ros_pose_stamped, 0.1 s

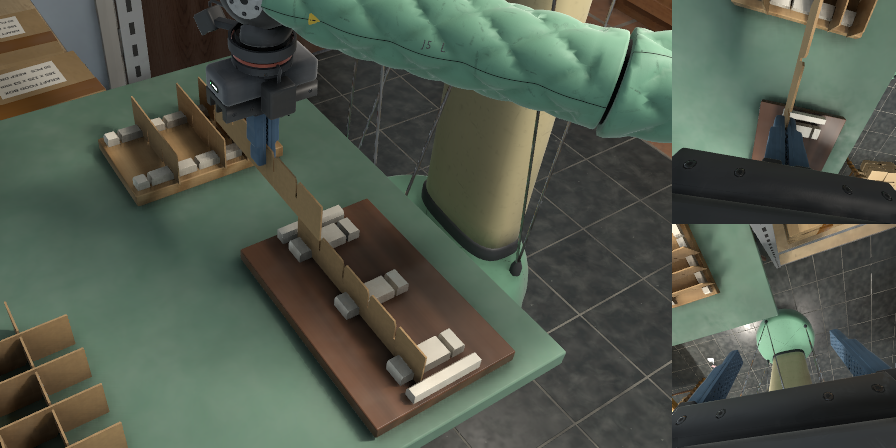R 420 -81 239, 0 0 -100, 0 -100 0, 110. L 590 353 141, 0 0 -100, -100 -5 0, 1. Camera 887 974 696, -39 -60 -70, -87 50 6
right_pose: {position: {x: 0.4197, y: -0.0812, z: 0.2392}, orientation: {x: 1.000, y: 0.000, z: -0.001, w: 0.001}}
right_gripper: {position: 0.1100}
left_pose: {position: {x: 0.5902, y: 0.3529, z: 0.1413}, orientation: {x: -0.726, y: 0.688, z: -0.002, w: 0.000}}
left_gripper: {position: 0.0012}

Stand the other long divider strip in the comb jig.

right_pose: {position: {x: 0.4196, y: -0.0814, z: 0.2392}, orientation: {x: 1.000, y: 0.000, z: -0.001, w: 0.000}}
left_pose: {position: {x: 0.5678, y: 0.3924, z: 0.1397}, orientation: {x: -0.726, y: 0.688, z: -0.001, w: -0.001}}
left_gripper: {position: 0.0002}
